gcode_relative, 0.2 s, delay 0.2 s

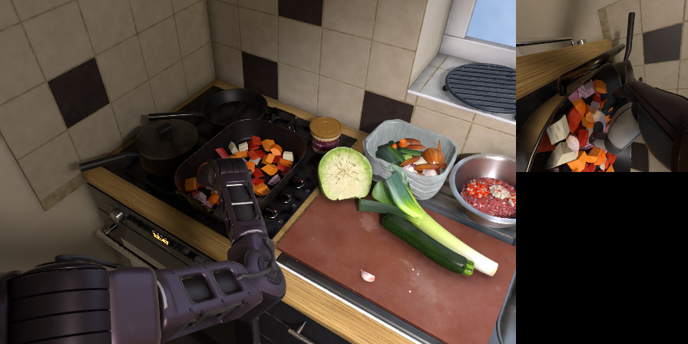R 591 -327 995, 42 -33 -84, 61 79 -1, 7, tips 15 25 90, 15 51 91, 5 36 59, -8 34 53, -18 33 48. Camera -164 -332 1741, 72 -9 -68, -16 -99 -4

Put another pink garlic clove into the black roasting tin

G91 G1 X1.8 Y2.3 Z-6.6 A0.0 B0.0 C0.0 S5.0
